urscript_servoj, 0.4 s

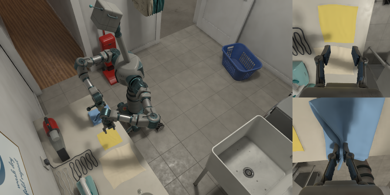R joints 120 -7 -107 92 -71 71 -84, 396 146 818, -1 0 -100, -5 -100 0, 7. L joints 133 75 -106 115 103 -100 -53, 426 386 925, 1 0 -100, -100 5 -1, 55. Torso joints 204. Base. Camera 595 1156 2310, -32 -51 -80, -85 53 0
servoj([2.0968, -0.1200, -1.8598, 1.6132, -1.2333, 1.2405, -1.4596]) # right
rq_move(237) # right
servoj([2.3289, 1.3174, -1.8558, 2.0071, 1.7998, -1.7420, -0.9300]) # left
rq_move(110) # left
set_torso([0.204])
set_base([0.000, 0.000, 0.0000])

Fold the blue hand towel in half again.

servoj([2.1497, -0.0380, -1.8283, 1.6983, -1.1981, 1.2740, -1.4842]) # right
rq_move(238) # right
servoj([2.3265, 1.3196, -1.8575, 2.0060, 1.7976, -1.7400, -0.9335]) # left
set_base([0.000, 0.000, 0.0001])
